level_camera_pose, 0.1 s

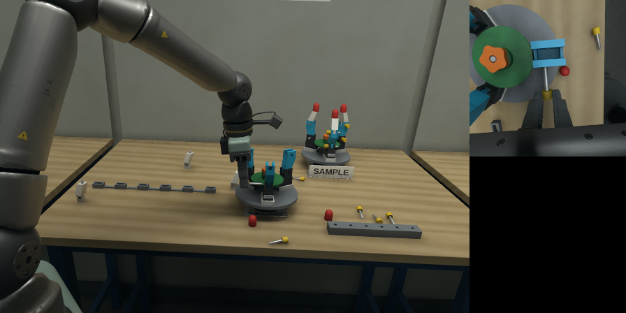R 33 363 759, 13 99 -1, -4 0 -100, 13. Base. Camera 465, 1 37 93, 100 -3 0
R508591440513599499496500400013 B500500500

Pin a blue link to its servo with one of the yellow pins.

R510591440513599499496500400000
